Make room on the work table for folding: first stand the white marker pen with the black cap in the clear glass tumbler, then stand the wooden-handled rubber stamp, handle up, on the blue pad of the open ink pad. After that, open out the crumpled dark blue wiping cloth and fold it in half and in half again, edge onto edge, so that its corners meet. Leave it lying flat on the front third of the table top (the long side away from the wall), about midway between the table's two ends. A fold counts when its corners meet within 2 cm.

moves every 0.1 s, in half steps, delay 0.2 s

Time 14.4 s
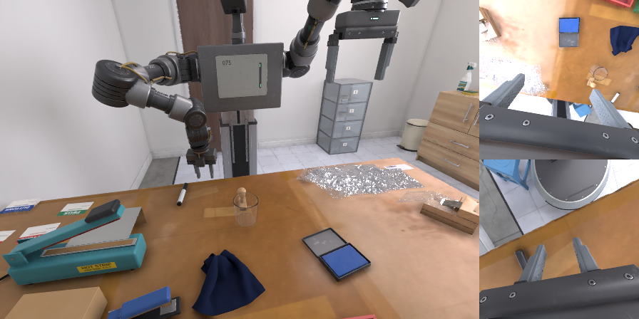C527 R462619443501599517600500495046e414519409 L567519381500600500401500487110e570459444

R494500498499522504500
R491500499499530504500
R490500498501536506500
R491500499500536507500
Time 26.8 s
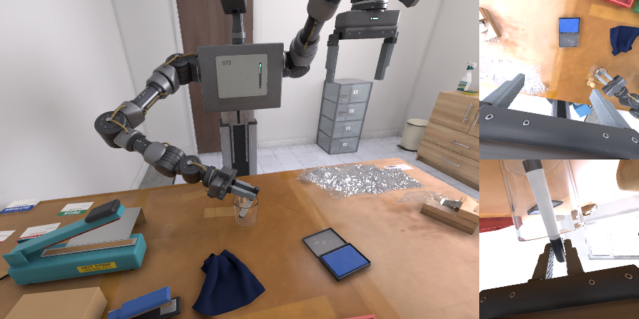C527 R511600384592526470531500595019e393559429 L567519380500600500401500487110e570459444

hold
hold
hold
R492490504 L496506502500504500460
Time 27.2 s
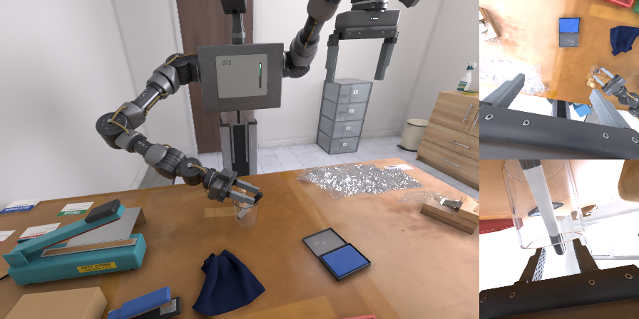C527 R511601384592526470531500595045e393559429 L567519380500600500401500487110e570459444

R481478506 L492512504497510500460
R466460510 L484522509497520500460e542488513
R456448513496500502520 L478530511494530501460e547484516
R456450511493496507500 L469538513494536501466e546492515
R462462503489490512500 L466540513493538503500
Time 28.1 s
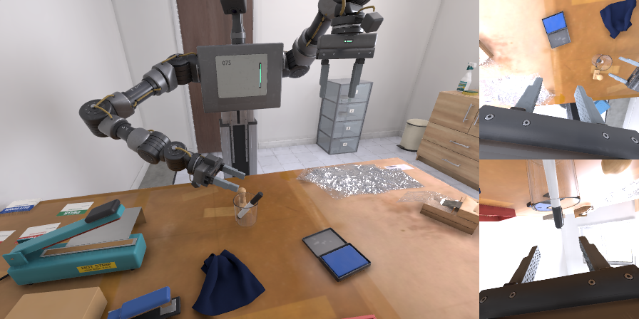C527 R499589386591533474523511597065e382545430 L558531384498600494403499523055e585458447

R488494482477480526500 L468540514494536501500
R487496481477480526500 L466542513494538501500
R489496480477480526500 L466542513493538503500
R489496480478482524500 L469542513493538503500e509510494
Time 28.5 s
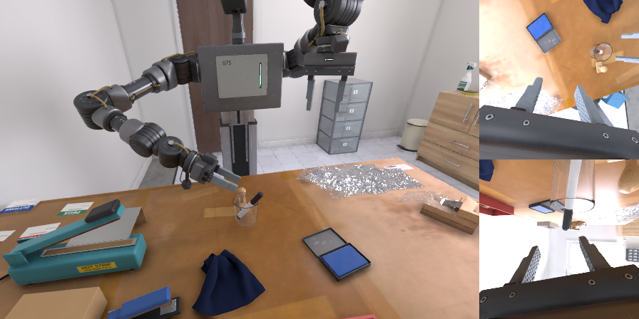C527 R497588382588543480509527596065e383539427 L552538386496600492411500545055e588460446

R488496482477482526500 L469540513495538504500
R487494481477482526500e519448479 L467540516494538501500
R487494481477480526500e521450480 L465542515494538501500
R486494478477480526500 L465542515494540501500
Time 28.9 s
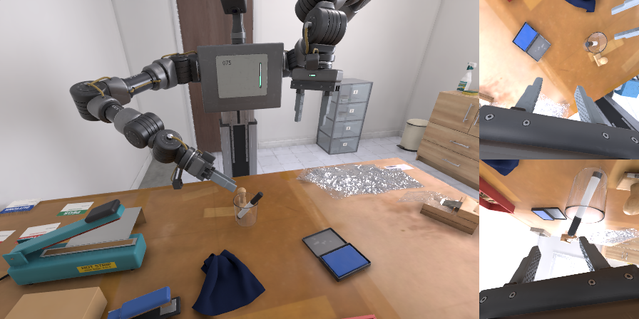C527 R494588378581556484488544589065e387528422 L545548389491599489428501570055e590464444

R486496478477482526500 L468542514493538503500
R488494479477482526500 L468540514493538503500
R487494481477480526500 L468540514493538503500
R486494478477480526500 L465542515494538501500
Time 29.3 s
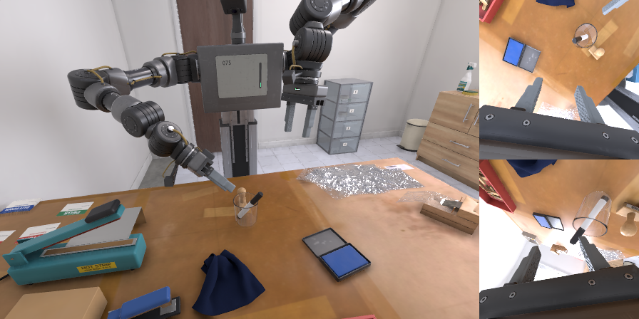C527 R491586374572567484468553578065e392520418 L538556392487598487450504586055e590467442

R484496477477480526500 L465542515494538501500e488516486
R484494477477482526500 L465542515494538501500e485516487
R486494478477482526500 L468542514494538501500e488518486
R488494479478482524500 L468540514494538501500e489522485
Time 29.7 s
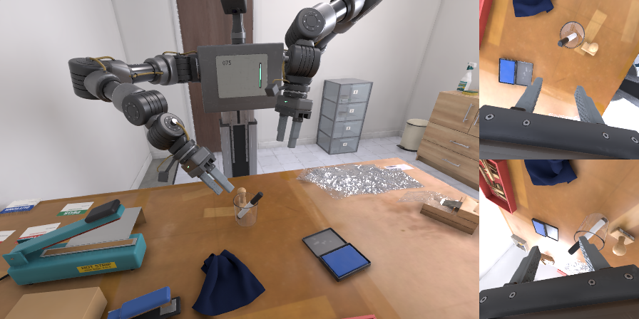C527 R489586370563575483450557565065e395514416 L532564394483598487471508595055e589470439

R486492478477480526500 L468540514493538503500e487524484
R484494477477480526500 L467542516493538503500e484524484
R486492475477482526500 L467542516493538503500e481524485
R484492477477482526500 L467542516494540501500
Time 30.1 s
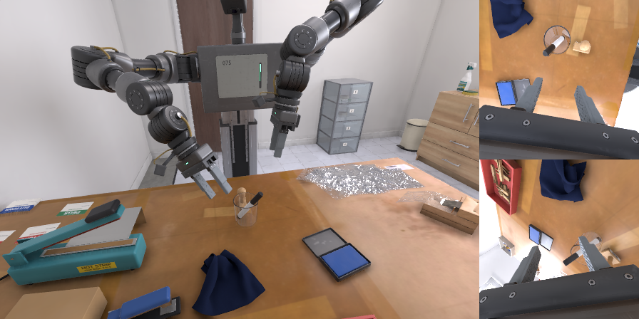C527 R486584365552582478432556548065e401507414 L525572397479597488498512599055e586475436

R484492477477482526500 L468540514494538501500
R487492476478480524500 L467542516494538501500
R487492476477480526500 L467542516493538503500
R486490475477482526500 L467542516493538503500
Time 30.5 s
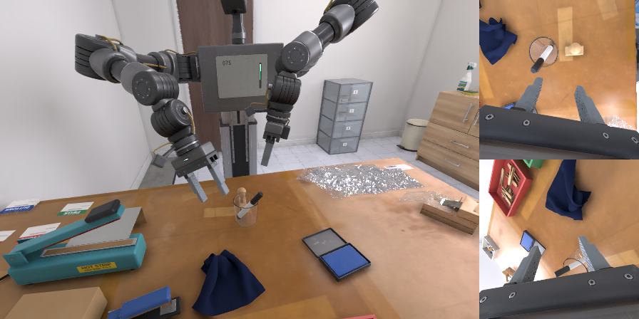C527 R482583360539587469416548527065e407500413 L517582401475596491528516595055e581481432

R484492477477482526500e526470498 L468540514494538501500
R486490475478482524500 L467540516494536501500
R487490476477480526500 L467540516493536503500
R487490476477480526500 L467542516493538503500e483544486
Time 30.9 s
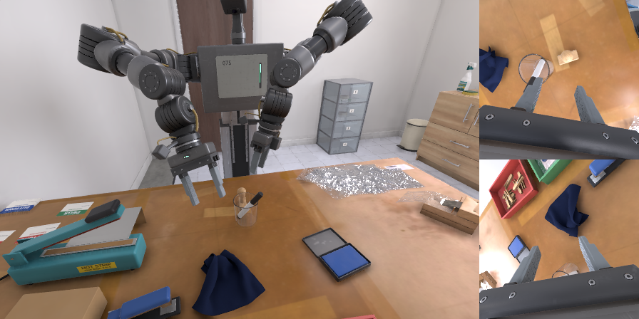C527 R480581355529587460407535509065e412495413 L511590404472596494552520583055e575487429

R487490476477480526500 L468542514494540501500
R486490475477482526500e511498498 L470540515494536501500
R487488476478482524500e507504497 L475532514494528501500
R486492478480484522500 L481522509496520502500
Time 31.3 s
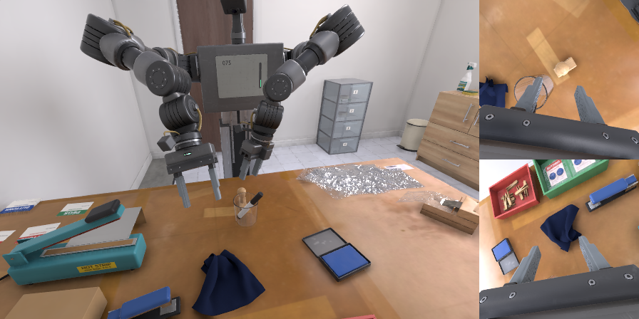C527 R477579350520584450402517491065e416492412 L504599407470595498572524566055e570495427

R493492483484488516500 L491510503497512500500
R495494489489492512500 L499504502
R499496494494496505500
R498498499
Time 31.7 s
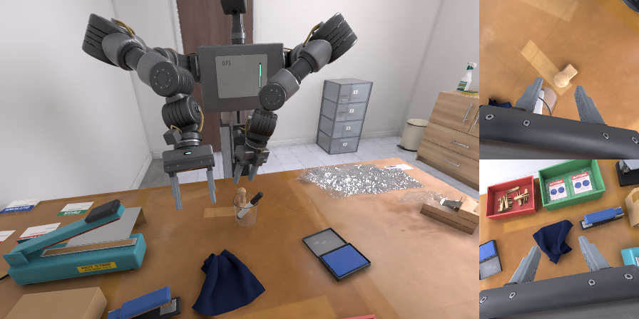C527 R475577346514580441402502479065e417492412 L501603408469595499579526555055e568497426

hold
hold
hold
L500506500
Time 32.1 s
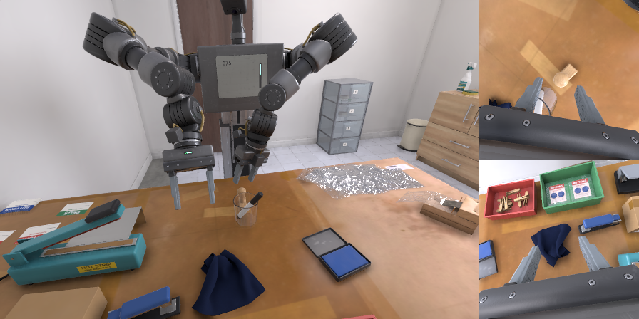C527 R474577345513579440402500478065e417492412 L501603408469595499579526555055e568497426

L497514500
L496528499e497532493
L493536500e501548491
L494542498
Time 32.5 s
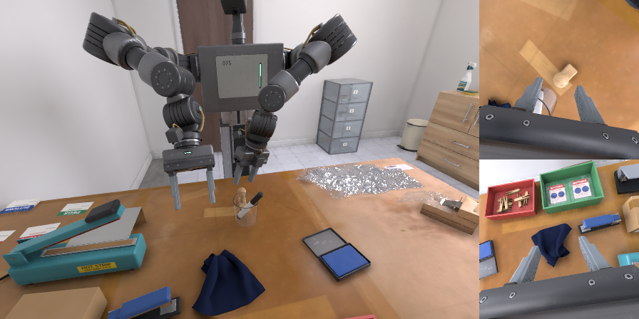C527 R474577345513579440402500478065e417492412 L501605408469595499579526555055e568500425

L494542498
L496534499
L496522502
L497510500
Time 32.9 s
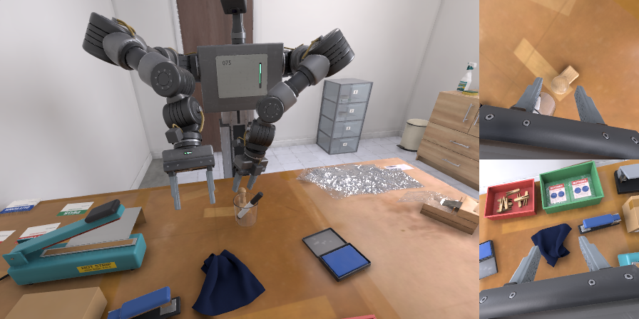C527 R474577345513579440402500478065e417492412 L500612408469595499579526555055e567507424

L500504500
hold
L502500501500500500460
L500500500500500500460
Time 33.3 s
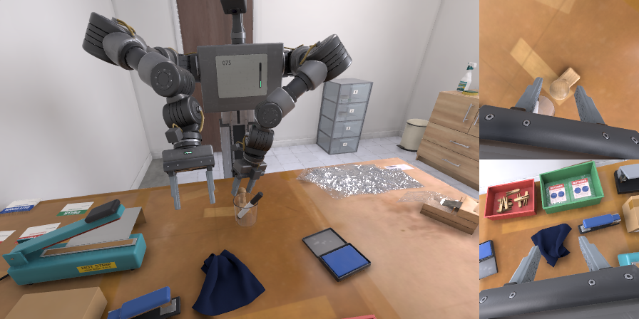C527 R474577345513579440402500478065e417492412 L499615408469595499579526555055e566509424

L500500500500500500460
L500500500500500500460
L500498500500500500466
hold
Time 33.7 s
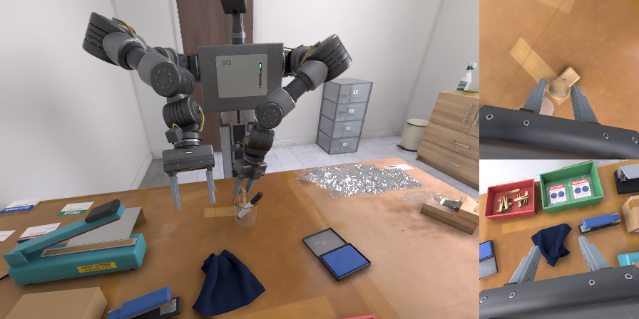C527 R474577345513579440402500478065e417492412 L499615408469595499579526555034e566510424

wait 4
L502490504
L504476508
L515460510500494500500
L525452510500488500500
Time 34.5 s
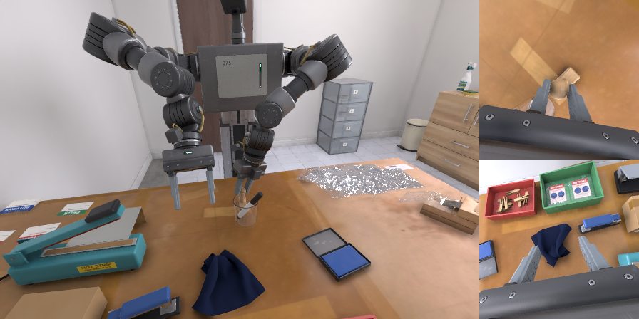C527 R474577345513579440402500478065e417492412 L499614408469595499579526555029e567508424

L540458509502480501500
L554468503502472501500
L562476499500466500500e561476511
L563480497500464500500e552476512
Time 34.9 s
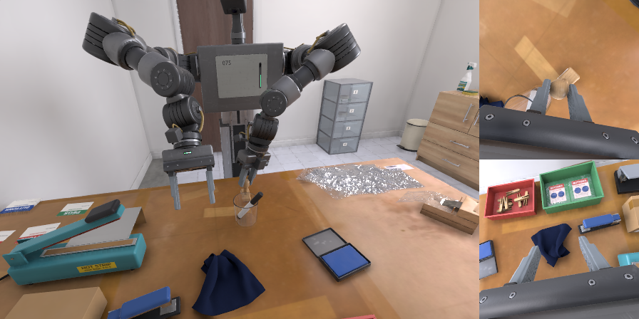C527 R474577345514579440402500478065e417492412 L504607410469595497575526561029e573502425

L563484497500464500500
L562484492500462500500
L560488481501462498500
L558492470501462498500
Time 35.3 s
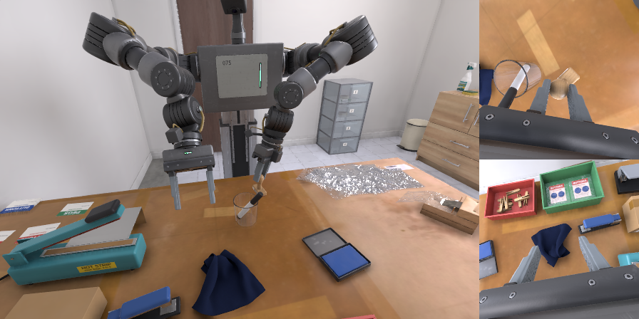C527 R474577345514579440402500478065e417492412 L516602410470595489557527578029e585498428

L556496461500464500500
L554496455500464500500
L553496452500462500500e533514508
L553496452500462500500e533518508
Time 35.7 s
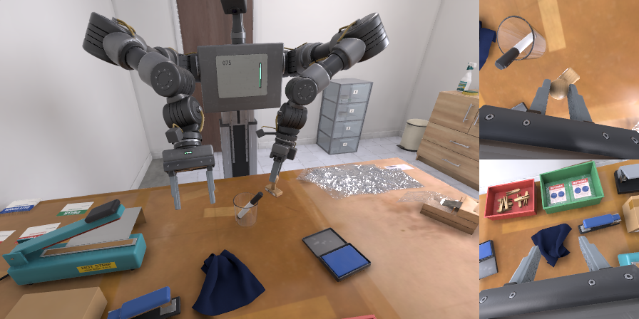C527 R474577345514579440402500478065e417492412 L530600403475595482532526591029e596497430

L550498452498464499500
L550498452498464499500
L550498452500464500500
L550498449500462500500
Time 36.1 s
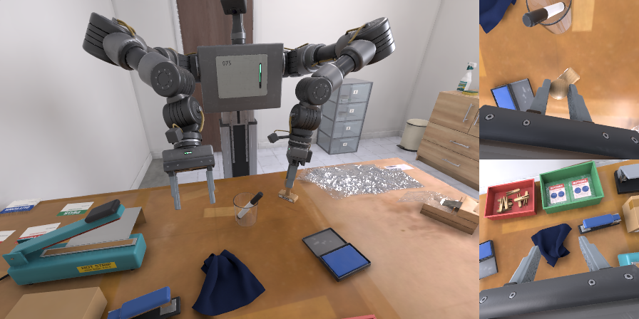C527 R474577345513579440402500478065e417492412 L539600395480595477510526596029e600500432

L546500442500462500500
L540504433498462499500
L535508425498462499500e476514488
L532508422498464499500e469516485
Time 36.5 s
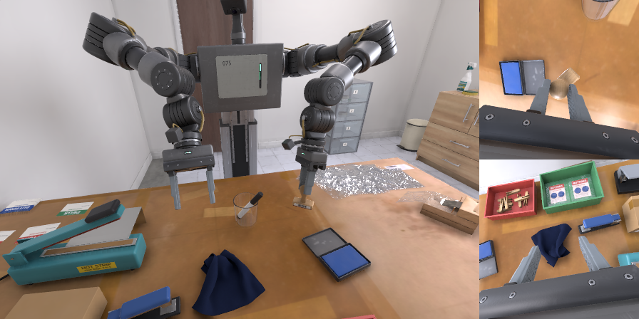C527 R474577345513579440402500478065e417492412 L550600382487595472482526595029e602502432

L531508421500464500500e463522484
L531510421500462500500e457530482
L532510422498462499500e451528483
L532510422498462499500
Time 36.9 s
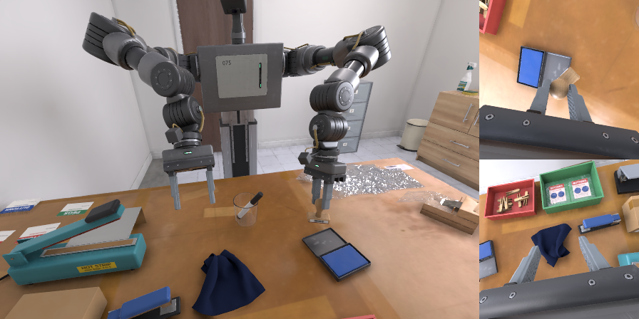C527 R474577345513579440402500478065e417492412 L556602369494595470461526588029e597505429

L531508424498464499500
L528508429500466500500
L522506444498474499500
L512502465498484499500
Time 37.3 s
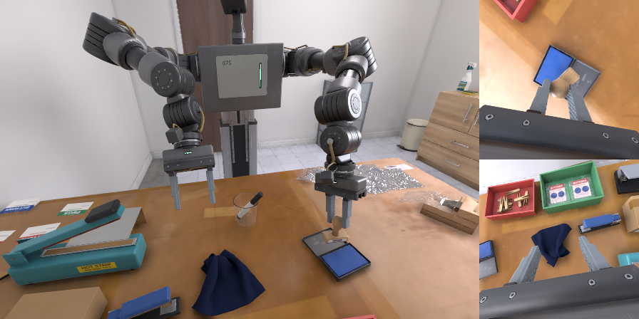C527 R474577345513579440402500478065e417492412 L563604353503595470439526575029e585512426

L507500483
hold
L500500500
hold
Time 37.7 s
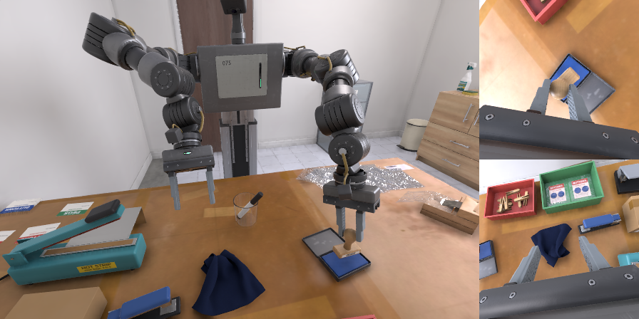C527 R474577345513579440402500478065e417492412 L566605345507595470430526566029e574519424

hold
hold
L499504502
L500508503
L500518503
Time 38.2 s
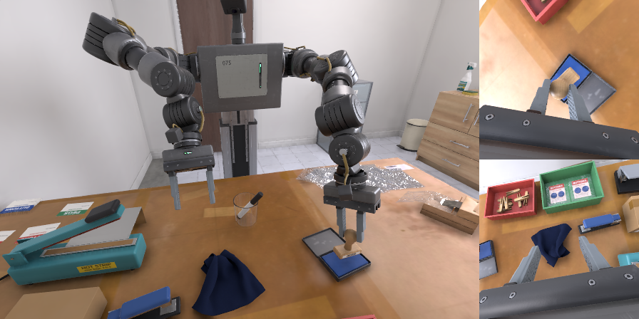C527 R474577345513579440402500478065e417492412 L566605345507595470430526567029e573519424

L500522500
L500526500
L500526500
L500520503
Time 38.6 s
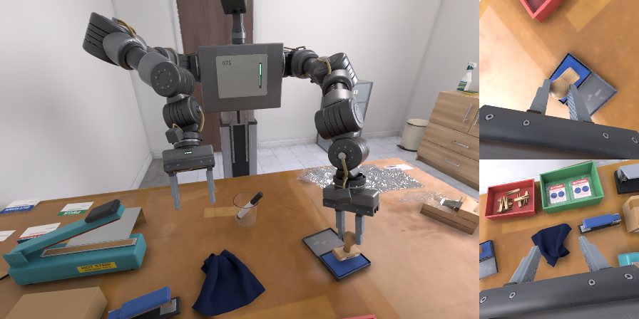C527 R474577345513579440402500478065e417492412 L566608345507595470430526567029e572523424

L500514503500498500531
hold
L500502500
hold
